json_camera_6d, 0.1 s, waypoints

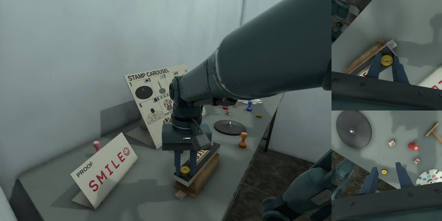R 365 -154 833, 2 93 37, -21 -36 91, 40. L 49 151 433, 2 93 37, -100 2 2, 24. Base. Camera 374, -2 -93 -37
{"right": {"position": [0.365, -0.154, 0.833], "rotation": [-0.976, 0.102, -0.191, -0.215, -0.356, 0.909], "gripper": 0.040}, "left": {"position": [0.049, 0.151, 0.433], "rotation": [-0.011, 0.370, -0.929, -1.000, 0.016, 0.018], "gripper": 0.024}, "base": [0.000, 0.000, 0.000]}

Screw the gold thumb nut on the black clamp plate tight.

{"right": {"position": [0.365, -0.154, 0.834], "rotation": [-0.976, 0.101, -0.191, -0.215, -0.356, 0.909], "gripper": 0.040}, "left": {"position": [0.050, 0.152, 0.434], "rotation": [-0.299, 0.359, -0.884, -0.954, -0.091, 0.285], "gripper": 0.011}, "base": [0.000, 0.000, -0.001]}
